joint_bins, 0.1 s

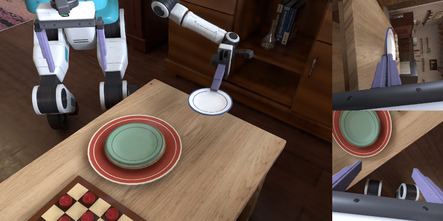R joints 91 0 -93 79 -88 87 -101, 435 71 678, 0 0 -100, 0 -100 0, 128. L joints -16 19 51 67 106 -80 -16, 356 487 508, 88 -43 -20, 18 -9 98, 2. Torso joints 123. Camera 1153 229 1115, -75 9 -65, 11 99 1

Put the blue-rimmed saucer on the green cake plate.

128 128 128 128 128 128 128 255 127 123 125 138 125 133 133 0 128
